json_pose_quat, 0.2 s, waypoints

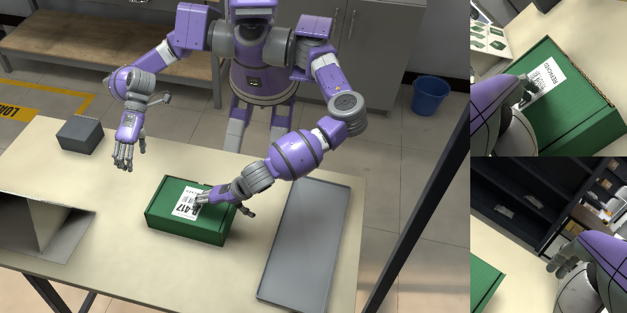R 511 -239 998, 21 1 -98, 98 -2 21, 76, tips 15 1 124, 21 92 125, 4 92 125, -13 92 122. L 547 44 885, 5 4 -100, 4 100 4, 96, tips 15 36 107, 21 -130 107, 3 -127 111, -12 -131 105. Base. Camera 1225 286 1916, -64 -20 -74, -28 96 -2
{"right": {"position": [0.511, -0.239, 0.998], "rotation": [0.070, 0.710, 0.697, 0.076], "gripper": 0.076, "thumb": [0.015, 0.001, 0.124], "index": [0.021, 0.092, 0.125], "middle": [0.004, 0.092, 0.125], "ring": [-0.013, 0.092, 0.122]}, "left": {"position": [0.547, 0.044, 0.885], "rotation": [0.025, 0.022, 0.999, 0.021], "gripper": 0.096, "thumb": [0.015, 0.036, 0.107], "index": [0.021, -0.130, 0.107], "middle": [0.003, -0.127, 0.111], "ring": [-0.012, -0.131, 0.105]}, "base": [0.000, 0.000, 0.000]}

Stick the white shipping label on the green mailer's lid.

{"right": {"position": [0.511, -0.239, 0.997], "rotation": [0.074, 0.710, 0.696, 0.077], "gripper": 0.075, "ring": [-0.013, 0.093, 0.122]}, "left": {"position": [0.543, 0.046, 0.874], "rotation": [0.023, 0.022, 0.999, 0.021], "middle": [0.004, -0.129, 0.109], "ring": [-0.013, -0.130, 0.105]}}
